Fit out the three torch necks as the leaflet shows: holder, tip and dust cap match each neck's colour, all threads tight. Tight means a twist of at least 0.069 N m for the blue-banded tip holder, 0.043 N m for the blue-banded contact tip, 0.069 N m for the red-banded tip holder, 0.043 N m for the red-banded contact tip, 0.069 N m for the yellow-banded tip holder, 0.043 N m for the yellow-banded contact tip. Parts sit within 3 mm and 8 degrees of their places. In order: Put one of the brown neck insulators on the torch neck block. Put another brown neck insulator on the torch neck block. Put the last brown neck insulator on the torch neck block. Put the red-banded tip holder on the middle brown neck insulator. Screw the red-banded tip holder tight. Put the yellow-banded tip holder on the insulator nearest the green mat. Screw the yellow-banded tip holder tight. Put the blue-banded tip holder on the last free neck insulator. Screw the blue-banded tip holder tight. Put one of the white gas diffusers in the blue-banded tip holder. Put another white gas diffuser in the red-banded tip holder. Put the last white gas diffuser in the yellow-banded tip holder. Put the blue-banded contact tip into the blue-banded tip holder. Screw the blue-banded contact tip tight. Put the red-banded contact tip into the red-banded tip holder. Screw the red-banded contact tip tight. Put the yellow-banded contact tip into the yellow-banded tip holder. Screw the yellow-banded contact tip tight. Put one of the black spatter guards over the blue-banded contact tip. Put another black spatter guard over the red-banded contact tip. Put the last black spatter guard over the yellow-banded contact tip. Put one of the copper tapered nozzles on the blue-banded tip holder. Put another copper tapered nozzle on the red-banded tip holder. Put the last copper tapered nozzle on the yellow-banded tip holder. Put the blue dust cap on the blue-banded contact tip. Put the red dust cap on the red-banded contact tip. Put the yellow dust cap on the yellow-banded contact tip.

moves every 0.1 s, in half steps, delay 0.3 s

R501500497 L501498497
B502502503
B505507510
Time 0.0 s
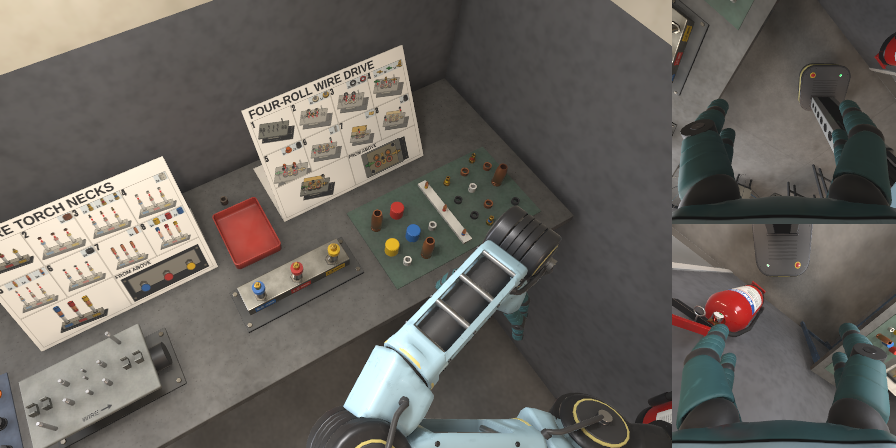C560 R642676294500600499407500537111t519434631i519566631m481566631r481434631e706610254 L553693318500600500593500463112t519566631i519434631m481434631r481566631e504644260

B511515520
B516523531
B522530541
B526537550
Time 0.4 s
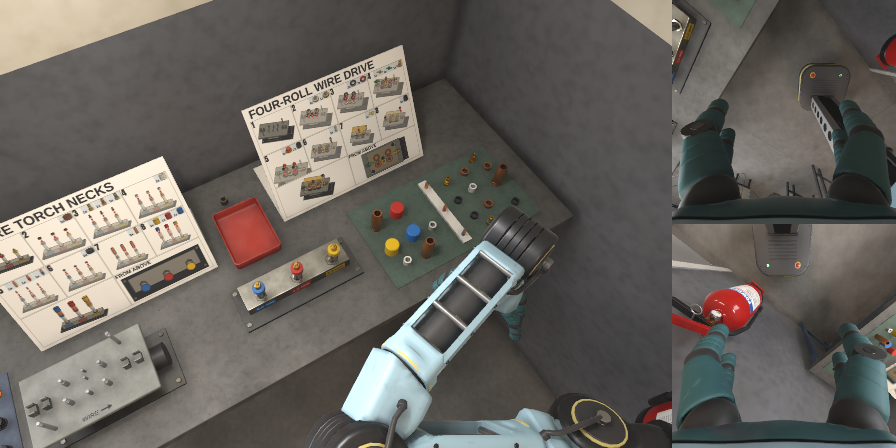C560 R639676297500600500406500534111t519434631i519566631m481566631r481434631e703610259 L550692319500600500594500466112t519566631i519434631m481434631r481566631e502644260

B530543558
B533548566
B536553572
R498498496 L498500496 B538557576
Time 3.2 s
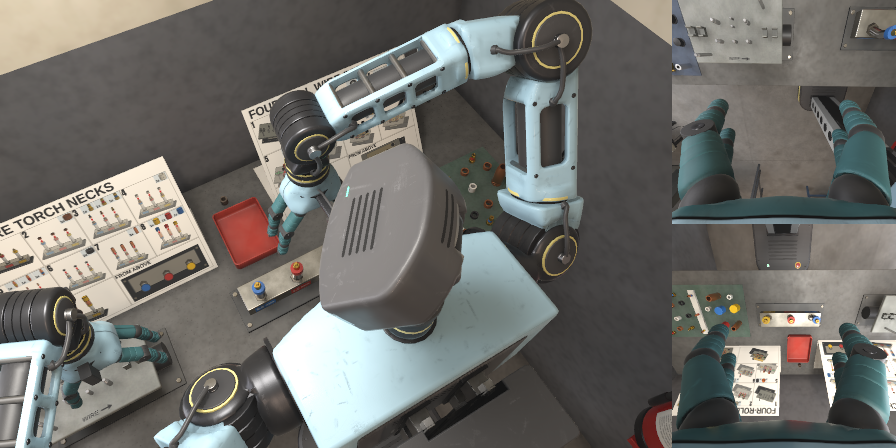C560 R490676350501600500413501451111t519434631i519566631m481566631r481434631e562610373 L415693296501600500587499549112t519566631i519434631m481434631r481566631e429644221

hold
hold
hold
hold
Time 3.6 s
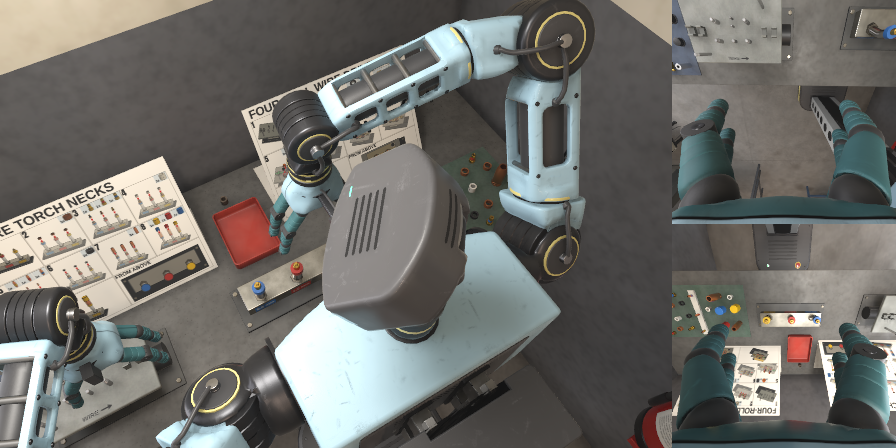C560 R490676350501600500413501451111t519434631i519566631m481566631r481434631e562610373 L415693296501600500587499549112t519566631i519434631m481434631r481566631e429644221

hold
hold
hold
hold
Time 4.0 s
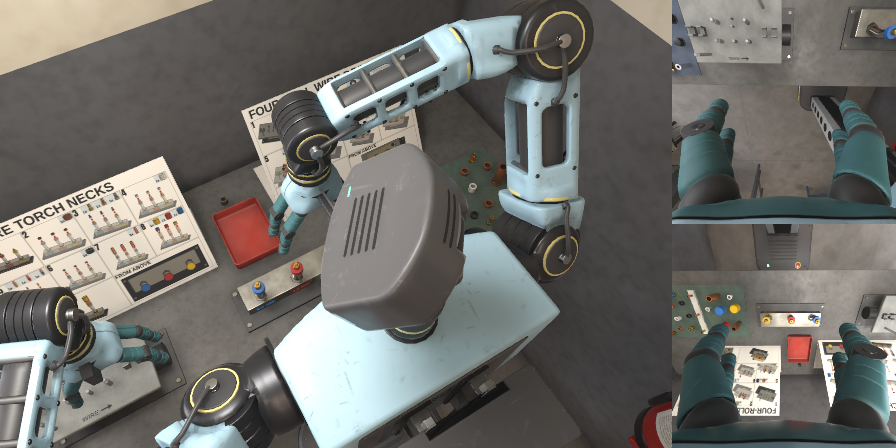C560 R490676350501600500413500451111t519434631i519566631m481566631r481434631e562610373 L415693296501600500587499549112t519566631i519434631m481434631r481566631e429644221

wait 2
R513504505500490500500t500501500i500499500m500499500r500501500
R524512509500480500500t500502500m500498500r500502500
R537522519500472500500t500508503i500488504m500488504r500512504
R550532528500470500500t500504500i500496500m500496500r500504500
R565544539500470500500t500503499i500497499m500497499r500503499
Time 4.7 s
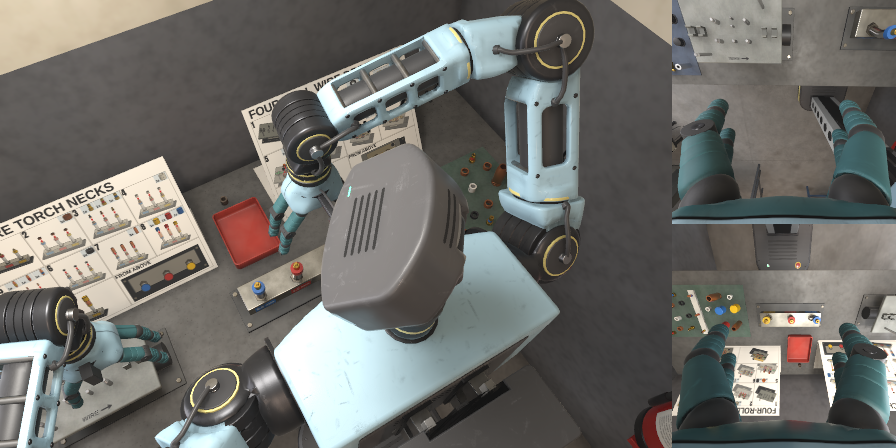C560 R490677350501600500414501449111t519435631i519565631m481565631r481435631e563610374 L415693296501600500587499549112t519566631i519434631m481434631r481566631e429644221

R578554549500470500500
R588562555500468500500t500503499i500498499m500498499r500502499
R595564561500468500500t500505500i500496500m500496500r500504500
R595566563502468499500t500505500i500495500m500495500r500505500
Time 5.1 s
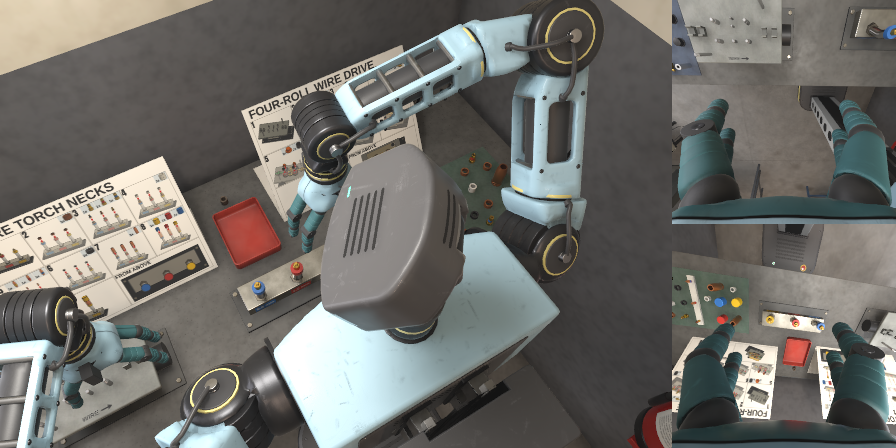C560 R498682355501600500423500436103t519440631i519560632m481559632r481441632e571615380 L415693296501600500587499549112t519566631i519434631m481434631r481566631e429644221

R595568563502468499500t500505500i500496500m500496500r500504500
R595570563502470499500t500505500i500496500m500496500r500504500
R597570562502470499500t500505500i500491500m500491500r500509500
R599570561502470499500t500505500i500496500m500496500r500504500e608584492
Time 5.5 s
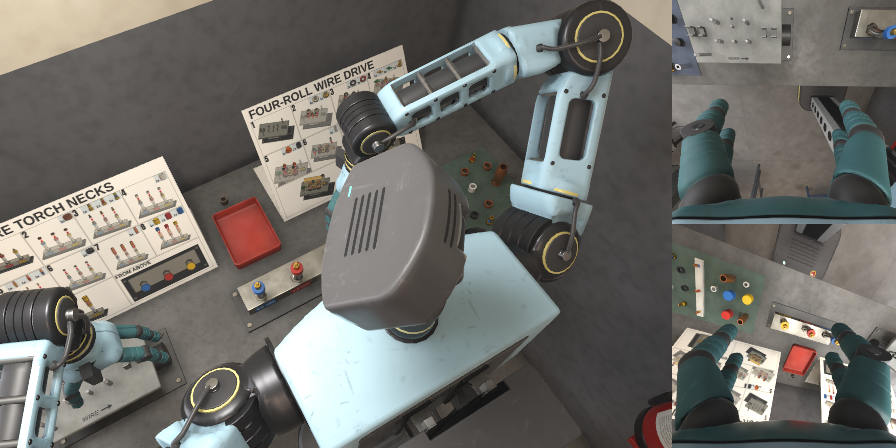C560 R512693365500600499436499423095t519445631i519556631m481556631r481444631e587625386 L415693296501600500587499549112t519566631i519434631m481434631r481566631e429644221

R601570560501468497500t500505500i500491500m500491500r500509500e608600483
R596568560501468497500t500505500i500496500m500496500r500504500e602616475
R595568561501468497500t500505500i500491500m500491500r500509500e598626464
R596568560504470498500t500505500i500496500m500496500r500504500e592620446
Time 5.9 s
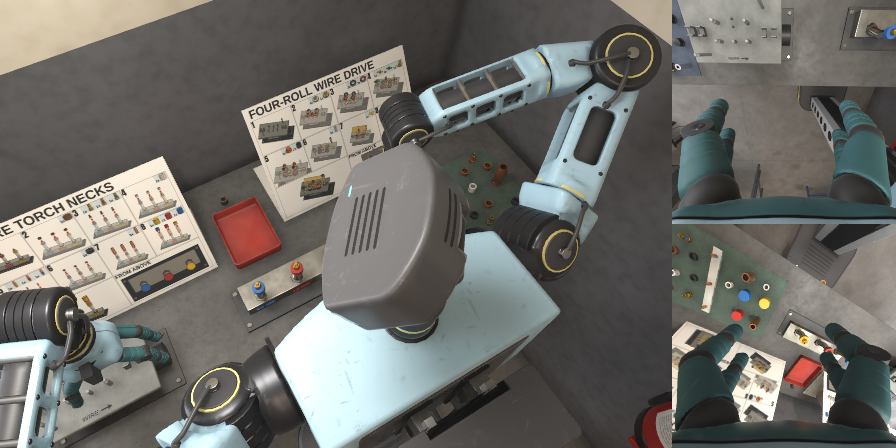C560 R528704375499600499450499413082t519451631i519550631m481549631r481451631e605639386 L415693296501600500587499549112t519566631i519434631m481434631r481566631e429644221

R598568559504470498500t500505500i500491500m500491500r500509500e583606431
R596566558505470498500t500505500i500496500m500496500r500504500
R589560553503470497500t500505500i500496500m500496500r500504500
R574550544503470497500t500505500i500495500m500495500r500505500
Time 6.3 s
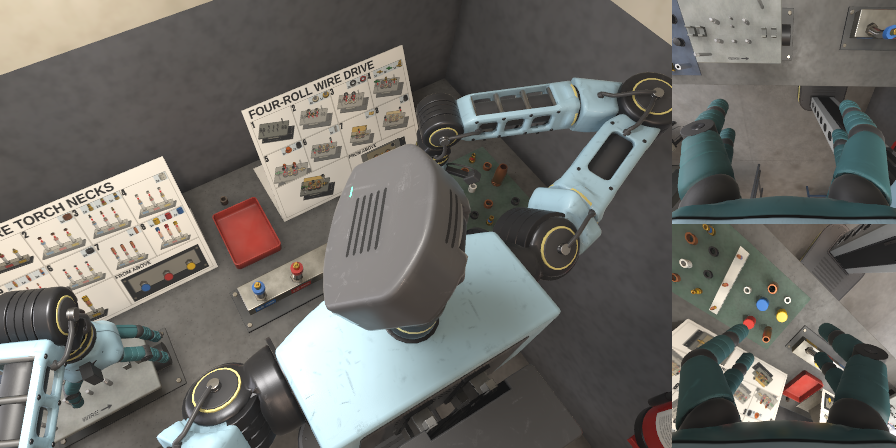C560 R542715385499600499467498406069t519457631i519543631m481542631r481458631e621659378 L415693296501600500587499549112t519566631i519434631m481434631r481566631e429644221

R557538536503470497500t500505500
R536524523t500504500i500494499m500494499r500506499
Rt500514498i500480496m500480496r500520496
R508504503502496499500t500505500i500492499m500492499r500508499
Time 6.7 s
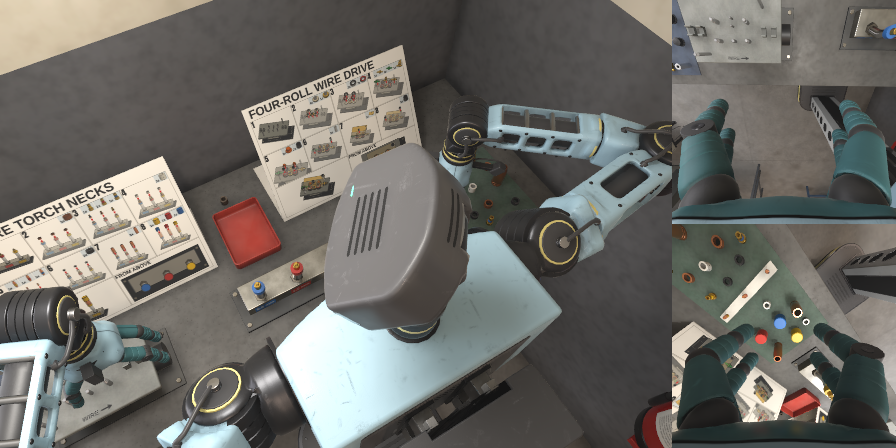C560 R556725393499600499483499401058t519463631i519537632m481537631r481463631e629669368 L415693296501600500587499549112t519566631i519434631m481434631r481566631e429644221

Rt500498500i500503500m500503500r500497500
hold
Ri500508501
Rt500499500i500503500m500503500r500497500
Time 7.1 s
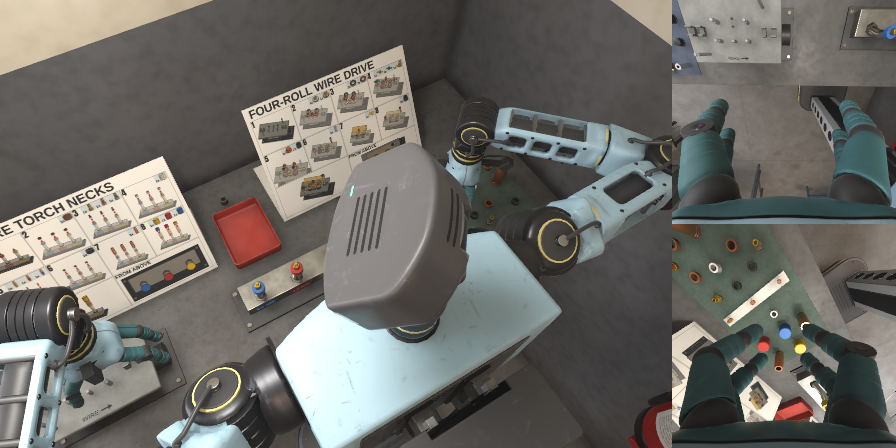C560 R559727396500600500490500400036t519472630i519525630m481524630r481476630e630670366 L415693296500600500587500549112t519566631i519434631m481434631r481566631e429644221

R510508507t500501500
R522518514t500502500i500498500m500498500r500502500
R538532527t500504500i500493500m500494500r500506500
R551544537t500501500i500499500m500499500r500501500
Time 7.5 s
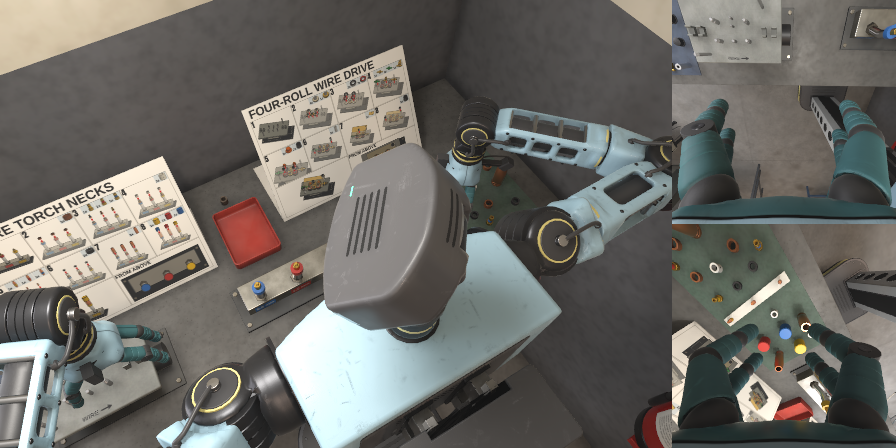C560 R559727396500600501490501400051t519466631i519533631m481533631r481467631e630670366 L415693296500600500587500549112t519566631i519434631m481434631r481566631e429644221

R564554546t500506499i500492499m500492499r500508499
R573562551t500501500i500499500m500499500r500501500e511500475
R579566555t500503500i500495500m500495500r500505500
R580566557501500497500t500512498i500482496m500482496r500518496
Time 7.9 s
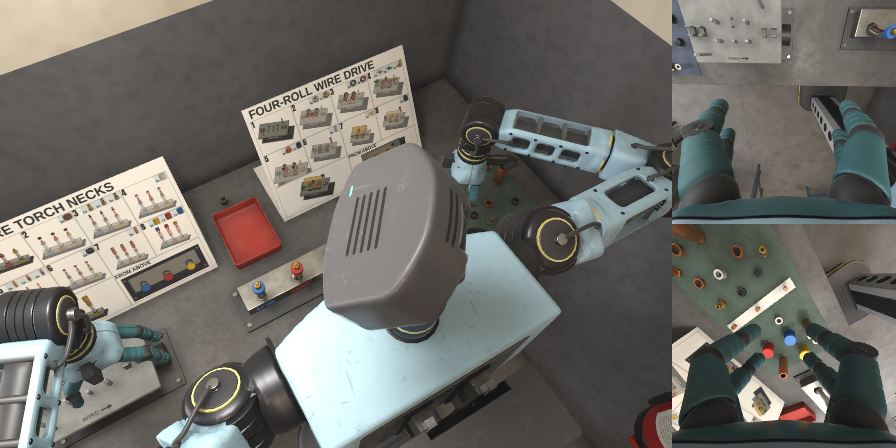C560 R566733401500600500490500400044t519469631i519530631m481530631r481470631e632672362 L415693296501600500587499549112t519566631i519434631m481434631r481566631e429644221

R574560555t500504501i500498501m500497501r500503501
R565552548t500508498i500488497m500488497r500512497
R553540536t500497501i500506502m500506502r500494502
R539530524
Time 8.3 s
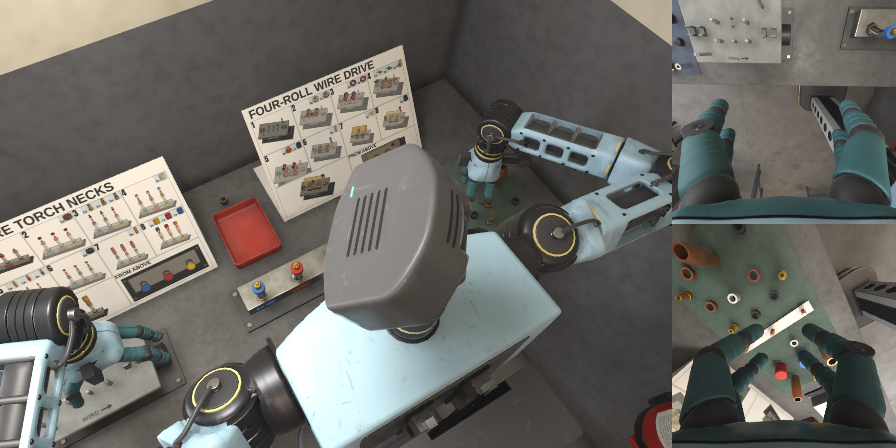C560 R577743409500600500490500400027t519477630i519520630m481520629r481480629e633671359 L415693296500600500587500549112t519566631i519434631m481434631r481566631e429644221

R526518515
Rt500499501
hold
R500500500
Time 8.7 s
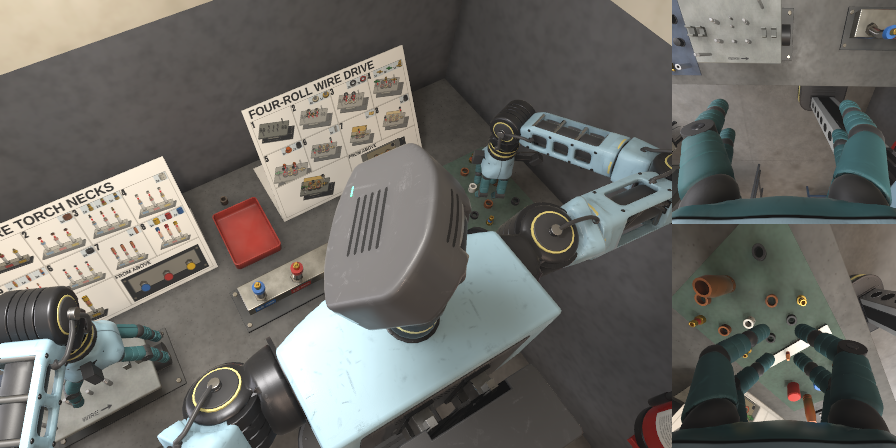C560 R586750415500600500490500400030t519476631i519523631m481523631r481477631e633671360 L415693296500600500587500549112t519566631i519434631m481434631r481566631e429644221

hold
hold
R506504499499508494500
R513510501498514486500
R523518503496520480500
